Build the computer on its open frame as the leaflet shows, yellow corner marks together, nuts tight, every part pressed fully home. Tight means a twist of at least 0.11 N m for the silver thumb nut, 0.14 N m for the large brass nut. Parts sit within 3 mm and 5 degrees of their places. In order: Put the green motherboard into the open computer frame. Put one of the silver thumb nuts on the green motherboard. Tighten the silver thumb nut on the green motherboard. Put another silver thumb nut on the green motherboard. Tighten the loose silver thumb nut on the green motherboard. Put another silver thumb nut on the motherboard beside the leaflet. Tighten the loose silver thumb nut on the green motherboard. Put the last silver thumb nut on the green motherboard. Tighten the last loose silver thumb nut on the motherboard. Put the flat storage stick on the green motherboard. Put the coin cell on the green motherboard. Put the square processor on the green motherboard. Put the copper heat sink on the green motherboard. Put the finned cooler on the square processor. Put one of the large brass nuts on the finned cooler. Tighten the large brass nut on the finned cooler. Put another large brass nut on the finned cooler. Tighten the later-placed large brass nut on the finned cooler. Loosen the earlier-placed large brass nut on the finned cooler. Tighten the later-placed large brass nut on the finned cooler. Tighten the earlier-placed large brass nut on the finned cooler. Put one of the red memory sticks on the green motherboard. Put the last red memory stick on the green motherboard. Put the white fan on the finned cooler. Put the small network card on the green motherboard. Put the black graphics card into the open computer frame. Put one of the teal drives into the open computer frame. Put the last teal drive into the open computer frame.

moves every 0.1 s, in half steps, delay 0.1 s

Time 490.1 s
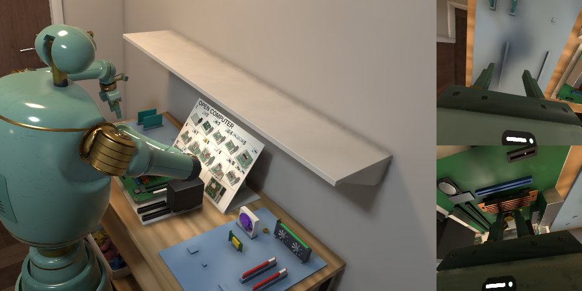C532 R456726557542586527443502582024e496680504 L412707625517598512560499420059e331664605

R507498491
R507498497
R509500501
R513500501
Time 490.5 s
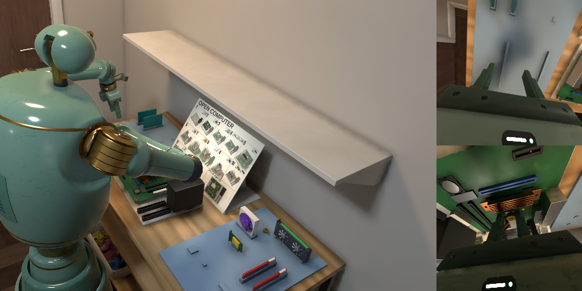C532 R457726556542587527443502582025e498680502 L412707625517598512560499420059e331664605

R514500503
R514500503
R512500504
R507500506
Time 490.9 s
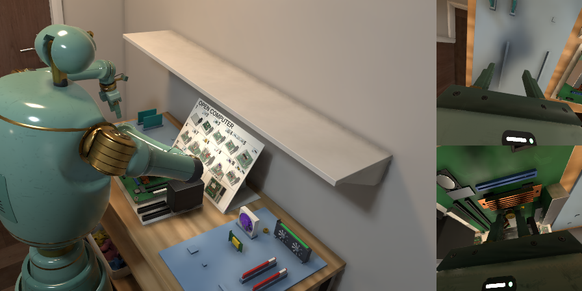C532 R459726557542587527443501582025e498680502 L412707625517598512560499420059e331664605

R501500508
R497500508
R492500507
R491500504
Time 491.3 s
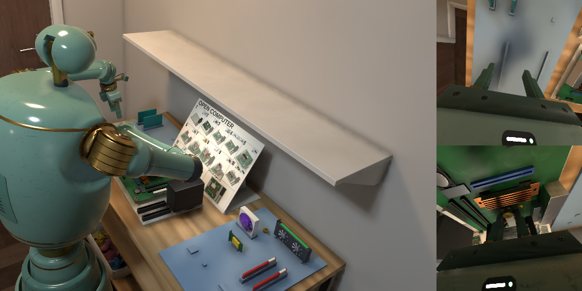C532 R459726559542587527443502582024e497680502 L413707625517598512560499420059e331664605

R488500498
R485500495
R484498493
R484498493
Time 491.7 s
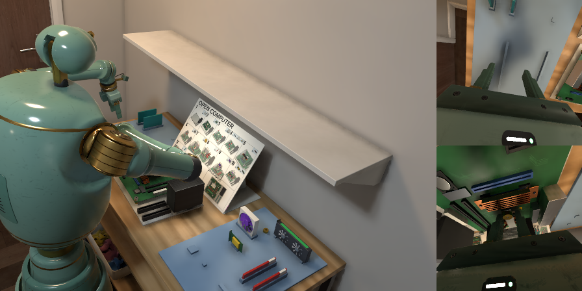C532 R458727558543586527444503583025e496680503 L413707625517598512560499420059e331664605

R489498494
R494498491
R500498489
R506500489
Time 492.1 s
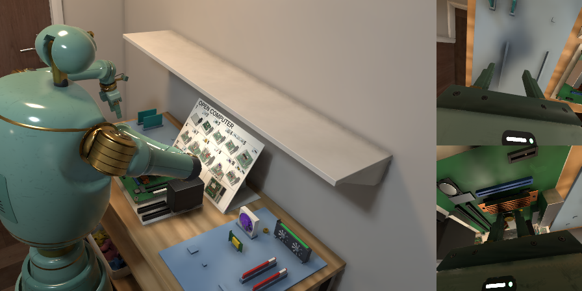C532 R456726557542587527443502582024e496680504 L412707625517598512560499420059e331664605

R507500491
R507500497
R511500500
R514500503
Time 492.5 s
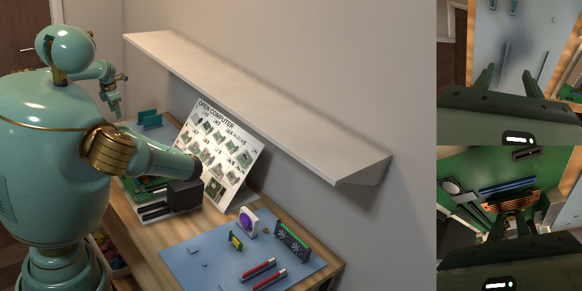C532 R457726556542587527443501582025e498680502 L412707625517598512560499420059e331664605

R516502502e503506490
R513502501
hold
hold
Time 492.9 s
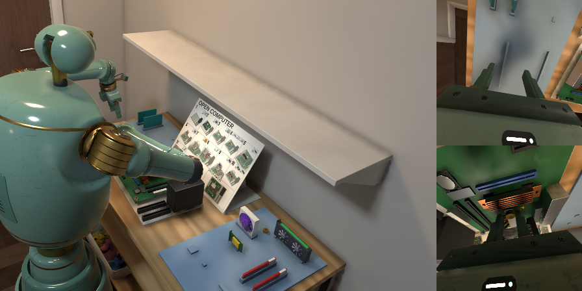C532 R459726557541587528443501582025e498681501 L412707625517598512560499420059e331664605

hold
hold
hold
R507500497
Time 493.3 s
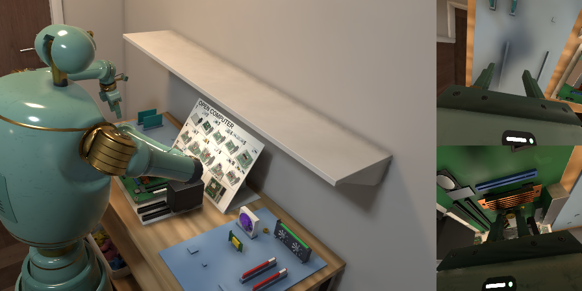C532 R459726557542587528443501582026e498681501 L412707625517598512560499420059e331664605

R509500501
R506500504
R501500508
R496498510
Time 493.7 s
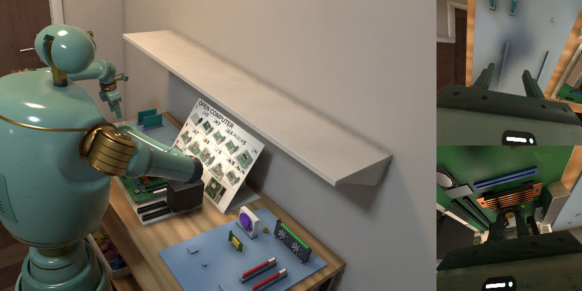C532 R460726558542587527443502582024e498681501 L413707625517598512560499420059e331664605

R492498507
R492498501
R490500497
R485500495
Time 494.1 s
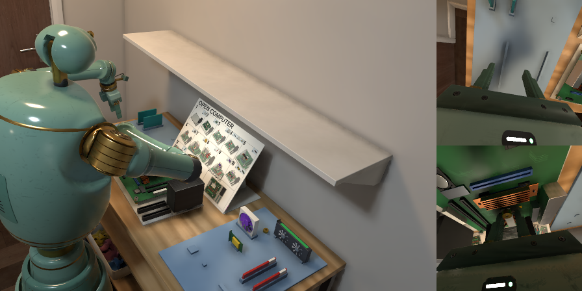C532 R459726559543586527444502583025e497680503 L413707625517598512560500420059e331664605

R484498493
R486498493
R489498494
R494498491
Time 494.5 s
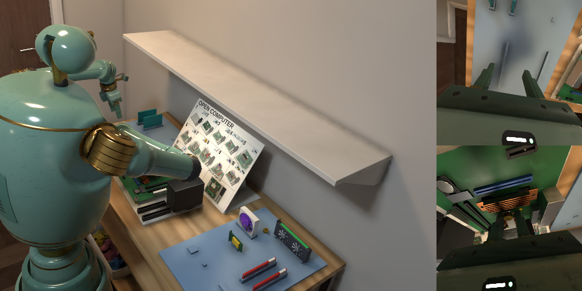C532 R457727558543586527444502583024e496680504 L413707625517598512560499420059e331664605

R501498491
R504498490
R505500491
R507500497
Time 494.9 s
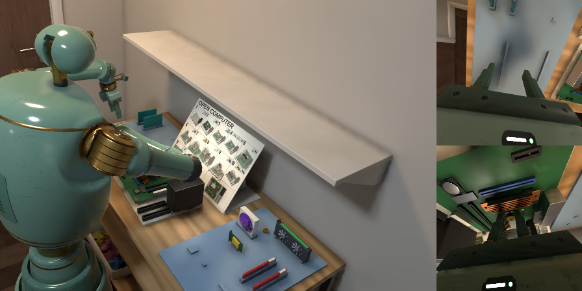C532 R457726556542587527443502582025e497680503 L412707625517598512560499420059e331664605

R511500500
R514500503
R514502503
R514500503
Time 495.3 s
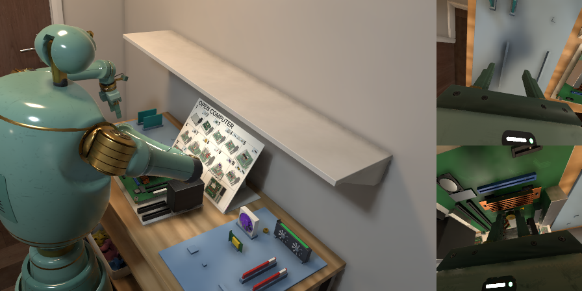C532 R458726557542587527443501582025e498680502 L412707625517598512560499420059e331664605

R512500504
R507500506
R500502506
R497500508
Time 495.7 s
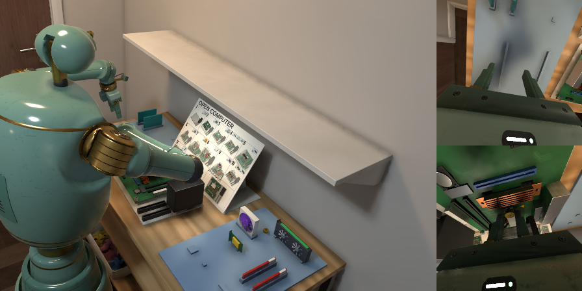C532 R460726558542587527443502582024e498680502 L413707625517598512560499420059e331664605

R492500507
R493500503
R490500497
R488498496
